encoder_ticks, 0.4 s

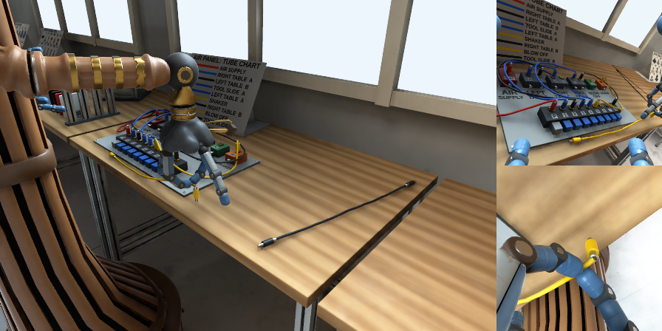R joints 8 -39 12 124 7 -85 158, 218 -343 70, 0 -1 -100, -100 -9 0, 0, tips 0 -8 165, 121 0 175, 0 10 165, -121 0 175. L joints 13 -56 33 98 126 -90 34, 121 297 244, 84 -55 2, -19 -26 95, 195, tips 0 110 179, 110 0 179, 0 -109 179, -109 0 179. Torso joints 622. Camera -220 -1006 505, 63 64 -44, 72 -70 0
2135,1602,2179,3456,2128,1081,3844,0,0,-8,165,121,0,175,0,10,165,-121,0,175,2196,1414,2423,3162,3480,1027,2430,195,0,110,179,110,0,179,0,-109,179,-109,0,179,622

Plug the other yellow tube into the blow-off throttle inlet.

2135,1602,2179,3456,2128,1081,3844,0,0,-2,160,120,0,175,0,2,160,-122,0,175,2196,1414,2423,3161,3480,1027,2430,195,0,110,179,110,0,179,0,-110,179,-110,0,179,622
